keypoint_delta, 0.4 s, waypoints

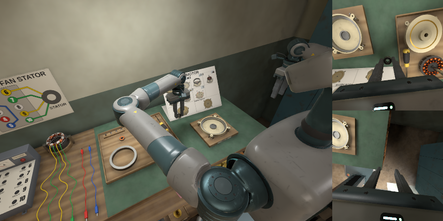R 591 553 758, 0 100 0, 90 0 43, 52. L 27 657 749, 0 100 0, -90 0 -43, 31. Base. Camera 775, -5 63 77, 100 8 0

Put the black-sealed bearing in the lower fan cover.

R500500500 L659530476506501502498500498
